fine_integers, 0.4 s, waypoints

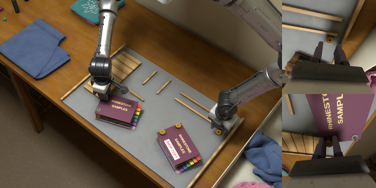R 196 -49 897, 0 0 -100, 93 38 0, 22. L 9 397 881, 0 -1 -100, -1 100 -1, 34. Base. Camera 799 666 2185, -44 -38 -81, -65 76 0
19649,-4897,89735,-17528,-26026,43,2179,925,39664,88093,-165,31383,-113,3430,0,0,0

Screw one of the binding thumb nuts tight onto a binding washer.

19532,-4874,89627,-24420,-19700,26,3679,904,39679,88094,-165,31383,-116,3430,-8,19,3
